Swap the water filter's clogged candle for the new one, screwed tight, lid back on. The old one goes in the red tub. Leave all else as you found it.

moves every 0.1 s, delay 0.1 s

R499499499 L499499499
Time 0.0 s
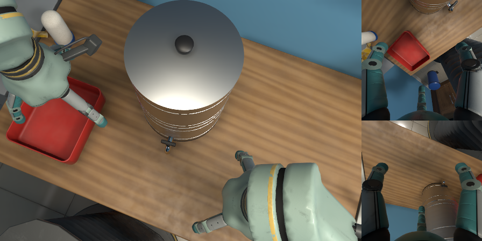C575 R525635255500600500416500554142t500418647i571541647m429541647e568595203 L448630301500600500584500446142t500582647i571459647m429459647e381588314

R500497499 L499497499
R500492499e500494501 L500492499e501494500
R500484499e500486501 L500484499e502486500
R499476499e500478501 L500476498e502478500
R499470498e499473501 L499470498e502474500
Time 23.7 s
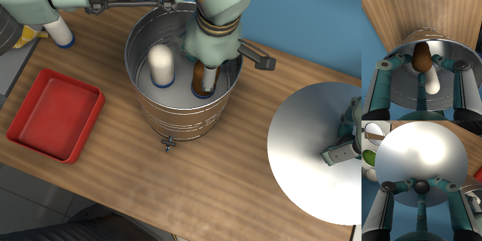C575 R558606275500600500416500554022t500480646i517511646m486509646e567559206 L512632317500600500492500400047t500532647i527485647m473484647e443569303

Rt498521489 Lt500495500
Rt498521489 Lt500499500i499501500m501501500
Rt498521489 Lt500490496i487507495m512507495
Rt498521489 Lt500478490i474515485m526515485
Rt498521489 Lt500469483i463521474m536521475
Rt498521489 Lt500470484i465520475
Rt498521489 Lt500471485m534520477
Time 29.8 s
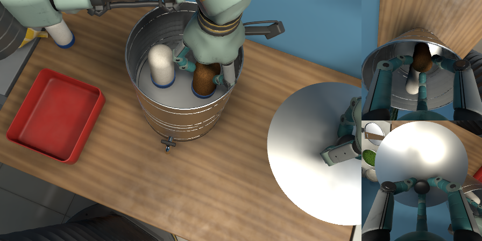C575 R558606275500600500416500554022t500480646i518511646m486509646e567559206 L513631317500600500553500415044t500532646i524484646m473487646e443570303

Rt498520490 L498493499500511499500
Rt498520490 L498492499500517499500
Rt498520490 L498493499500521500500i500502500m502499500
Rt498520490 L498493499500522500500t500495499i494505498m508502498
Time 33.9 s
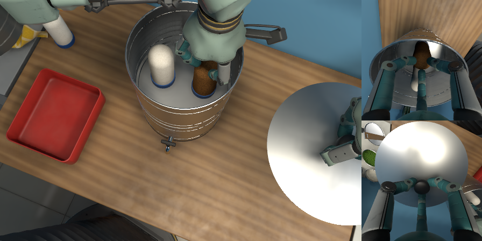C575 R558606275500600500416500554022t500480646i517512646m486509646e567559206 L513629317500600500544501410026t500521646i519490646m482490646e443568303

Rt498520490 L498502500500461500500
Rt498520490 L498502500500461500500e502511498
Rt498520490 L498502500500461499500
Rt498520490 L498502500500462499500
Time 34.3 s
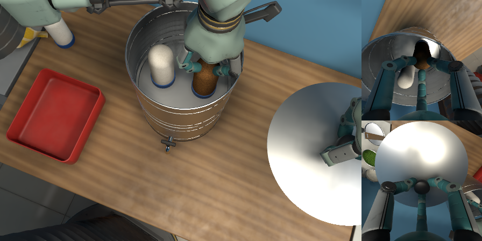C575 R558606275500600500416500554022t500480646i517512646m486509646e567559206 L513629317499600500580500440026t500521646i519490646m482490646e443569303

Rt498520490m525489485 L498499500500505500500
Rt498520490
Rt498520490
Rt498520490
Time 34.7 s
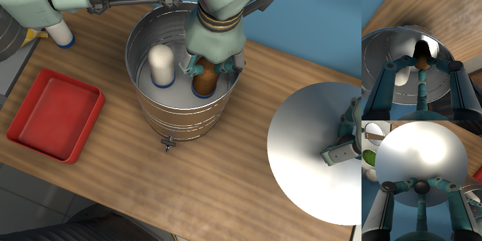C575 R558606275500600500416500554022t500480646i517512646m486509646e567560206 L513629317500600500586500448023t500520645i516490645m483491646e443570303

Rt498520490 L498500499
Rt498520490
Rt498520490
Rt498520490 L498501499500497500500
Rt498520490 L498502499500492500500
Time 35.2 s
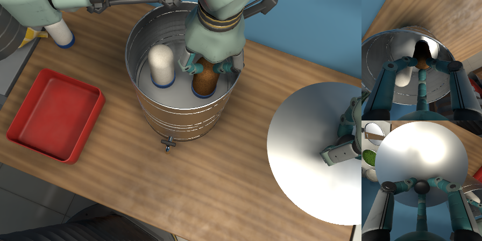C575 R558606275500600500416500554022t500480646i517512646m486509646e567560206 L513629317500600500584500446022t500519645i516490645m483491645e443570303

Rt498520490 L498502499500485500500
Rt498520490 L498502499500479500500
Rt498520490 L498502499500473500500
Rt498520489i471485480 L498502499500469500500
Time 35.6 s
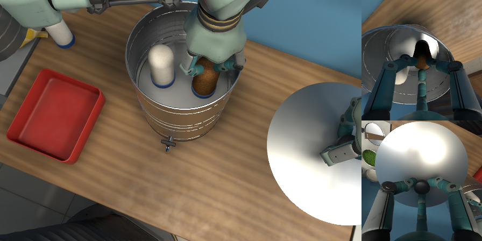C575 R558606275500600500416500554022t500480646i517512646m486509646e567560206 L512629317500600500593500463022t500519645i517491645m483491645e443570303

Rt498520489 L498502499500466500500
Rt498520490 L498502500500466500500
Rt498519490 L498502500500466500500
Rt498519490 L499502500500466500500
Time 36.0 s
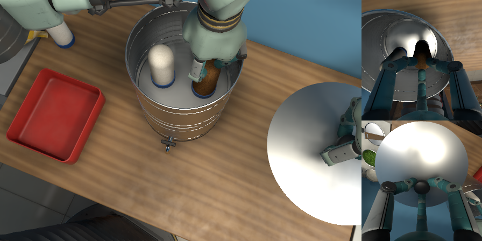C575 R558606275500600500416500554022t500480646i517512646m486509646e567560206 L512629317500600499600500502022t500519645i517491645m483491646e443571303

Rt498519490 L499502500500466500500i496502499
Rt498520490 L498501500500466500500
Rt498520490 L498502500500466500500
Rt498519490 L498502500501466500500
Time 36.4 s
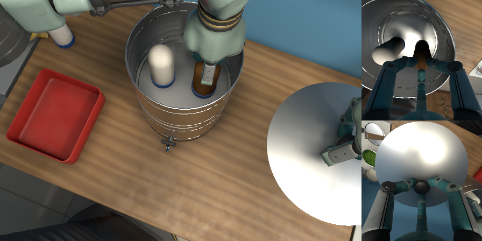C575 R558606275500600500416500554022t500480646i517512646m486509646e567560206 L512628317500600499591501542022t500518645i517491645m483490646e443572303

Rt498519490 L498502500501466500500
Rt498519490 L498502500501466500500
Rt498520490 L498502500500466499500
Rt498519490 L498502501500466499500
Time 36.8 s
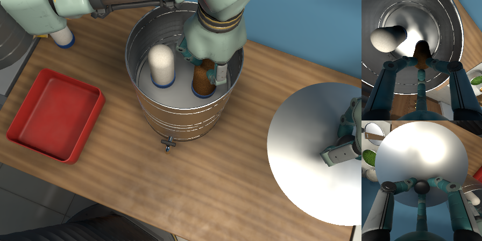C575 R558606275500600500416500554022t500480646i517512646m486509646e567560206 L513628317500600500566500575022t500518645i517491645m483490646e443574303

Rt498519490 L498502501500466500500
Rt498519490 L498502501500466500500
Rt498519490 L498502500500466500500
Rt498519490 L498502501500466500500
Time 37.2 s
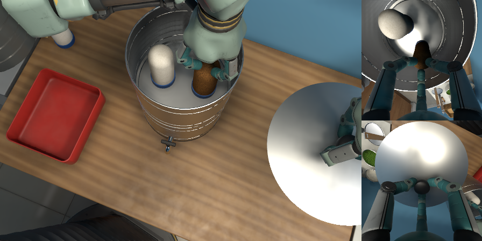C575 R558606275500600500416500554022t500480646i517512646m486509646e567560206 L513628317500600500530500595022t500518644i517491645m483489646e443575303

Rt498519490 L498502501500466500500
Rt498519490 L498502501501465500500
Rt498519490 L497502501501465500500
Rt498519490m526489485 L497502501501466500500
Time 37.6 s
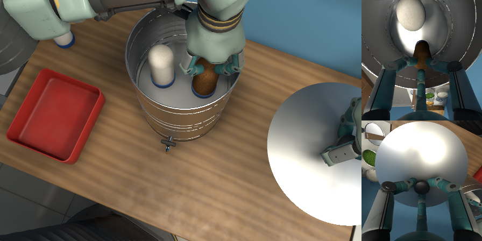C575 R558606275500600500416500554022t500480646i517512646m486509646e567560206 L513628317500600500489500599022t500518644i517491645m484489646e443577303

Rt498519490 L497502501500466500500
Rt498519490 L497502501500466500500
R498498500t498519490 L497502501500466500500
Rt498519490 L497502501500466500500
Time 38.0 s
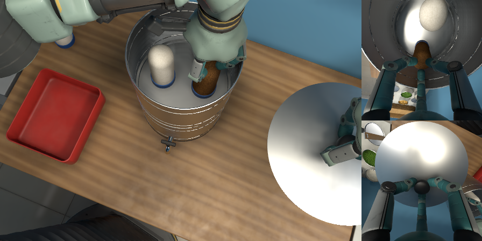C575 R558606275500600500416500554022t500480646i517512646m486509646e567560206 L513628317501600500450500587022t500518644i517491645m484489646e443578303

Rt498519490 L497502501500466500500
Rt498519490 L497502501500465500500
Rt498519490 L497502501500465501500
Rt498519490 L497502500500466501500
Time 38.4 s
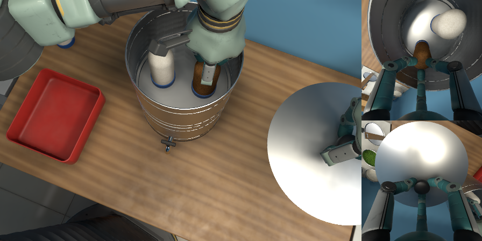C575 R558606275500600500416500554022t500480646i517512646m486509646e567560206 L513628317501600500419501559022t500518644i517491645m484489646e443580303

Rt498519490 L497502500500466501500
Rt498519490 L496502500501466500500
Rt498519490 L496502500501466500500
Rt498519490 L496502500500466500500
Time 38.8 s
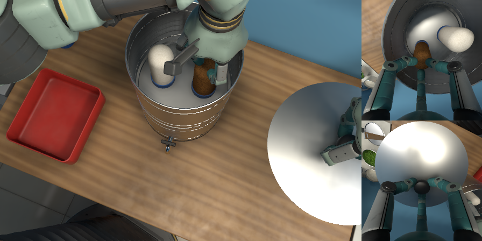C575 R558606275500600500416500554022t500480646i517512646m486509646e567560206 L513628317500600500402500522022t500518644i517491645m484489646e444581303

Rt498519490 L497502500500468500500
Rt498519490 L497502500500472501500
Rt498519490 L497502500500478501500
Rt498519490 L496502500500484501500
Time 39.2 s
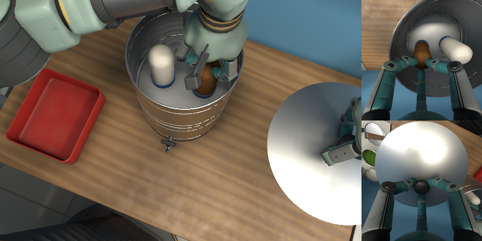C575 R558606275500600500416500554022t500480646i517512646m486509646e567560206 L513628317500600501401500485022t500518644i517491645m484489646e444583302

Rt498519490 L496502500500490500500
Rt498519490
Rt498519490
Rt498519490
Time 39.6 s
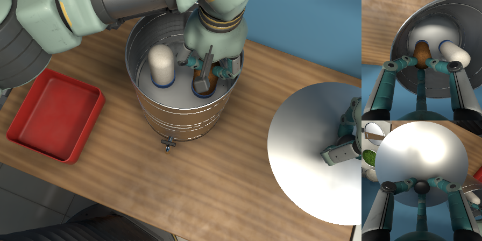C575 R558606275500600500416500554022t500480646i517512646m486509646e567560206 L513628317500600501403501474022t500518644i517491645m484489646e444583302

Rt498519490
Rt498519490 Lm504504498
Rt498519490 L496501500500501501500t500502501i498500499m501502499
Rt498519490 L496501500500504501500t500506501i503497500m496499500
Rt498519490 L496500500500510500500t500509502i506496501m493498501e501492500
Rt498519490 L496499500500516500500
Rt498519490 L497498500500520500500t500509501i510494502m491495501e500485501
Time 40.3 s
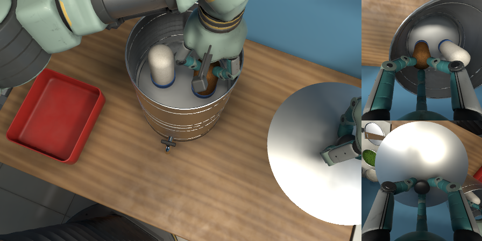C575 R558606275500600500416500554022t500480646i517512646m486509646e567560206 L513629317500600500402500479028t500522646i519489645m481489646e444583302

Rt498519490 L498499499500522500500t500505501i505497501m495497501
Rt498519490 L498500499500522500500t500508500i508495500m492495500
Rt498519490 L498499499500521500500t500506500i505497500
Rt498519490 L498502499500518500500
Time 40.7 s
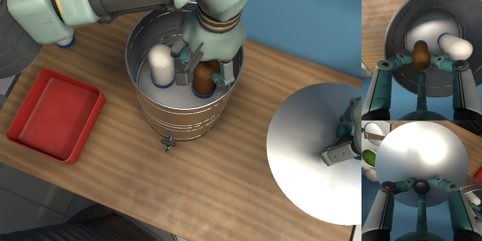C575 R558607275500600500416500554022t500480646i517512646m486509646e567560206 L512629317500600501400500505046t500531647i527484647m473485647e443579303

Rt498519490 L498505499500514500500
Rt498519490 L498506499500511500500
Rt498519490 L498506499
Rt498519490 L498506499
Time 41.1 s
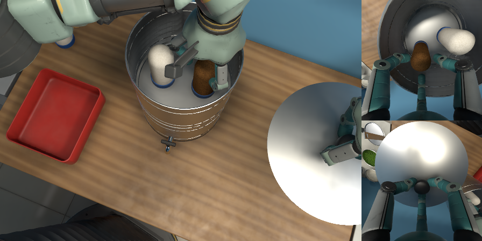C575 R558606275500600500416500554022t500480646i517512646m486509646e567560206 L512630317500600501403500524055t500535647i531482647m469482646e443579303

Rt498519490 L498506499
Rt498519490 L498506499
Rt498519490 L498506499
Rt498519490 L497505499
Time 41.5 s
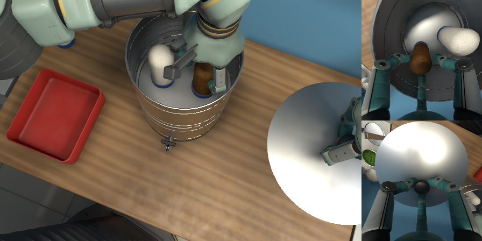C575 R558606275500600500416500554022t500480646i517512646m486509646e567560206 L512633317500600501404499526055t500535647i531482647m469482646e443580303

Rt498519490 L497504499
Rt498519490 L497502499
Rt498519490 L498501499
Rt498519490
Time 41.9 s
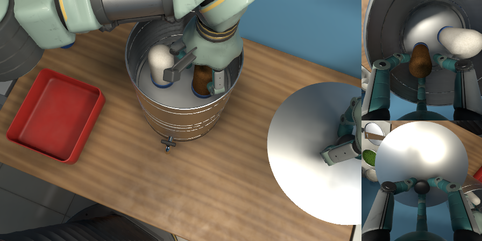C575 R558606275500600500416500554022t500480646i517512646m486509646e567560206 L512635317500600501404499526055t500535647i531482647m469482646e443582303

Rt498519490
Rt498519490
Rt498519490 Lt500499500i499501500
Rt498519490m526490484 Lt500495500i495503500m504502500
Rt498519490
Rt498519490 Lt500495500i495503500m504502500
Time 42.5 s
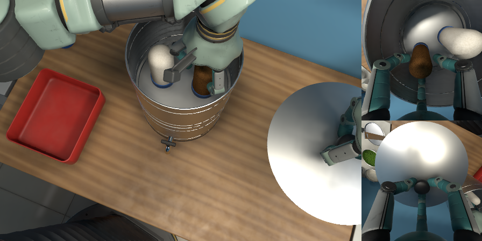C575 R558606275500600500416500554022t500480646i517512646m486509646e567560206 L512635317500600501404499526053t500534647i530483647m470482646e443582303

Rt498519490 Lt500495500i500500499m504503500
Rt498519490 Lt500495500i500500499m500501500
Rt498519490 Lt500499500i497501499m501501500
Rt498519490 Lt500491496i485508495m512507495
Rt498519490 Lt500484493i475514490m523513490
